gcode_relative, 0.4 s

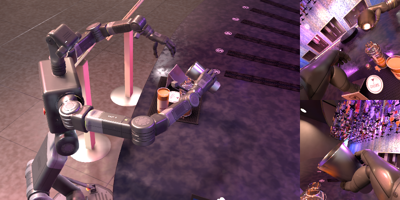R 674 -126 1275, 48 73 -49, 63 10 77, 65, tips 17 7 124, 21 88 125, 3 87 125, -13 86 122, -28 84 109. L 567 146 1272, 25 -18 -95, -78 55 -30, 80, tips 15 0 125, 21 -94 126, 4 -94 125, -12 -95 122, -27 -96 107. Camera -56 -1394 2239, 27 75 -61, 95 -31 3

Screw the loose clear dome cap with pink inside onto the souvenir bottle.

T1 G91 G1 X-34.6 Y-16.6 Z-26.6 A11.8 B9.6 C5.1 S50.4
T2 G91 G1 X45.7 Y-37.7 Z-52.4 A2.0 B2.2 C-0.8 S80.1
